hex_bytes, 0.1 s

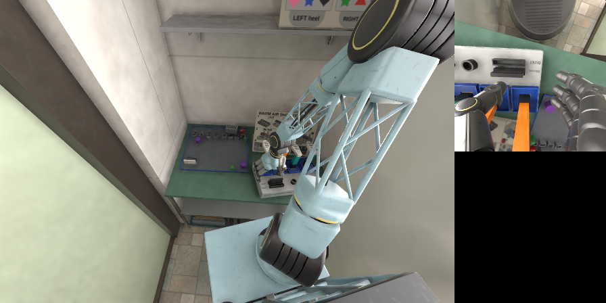R 230 784 488, -2 100 0, -99 -2 -12, 92, tips 0 -59 176, 30 57 178, 0 56 178, -30 57 178. Base. Camera 951, 0 77 64, 100 0 0

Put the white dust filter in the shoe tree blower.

7D292280280B7F682F658800800800800800800800800800800800800800800800
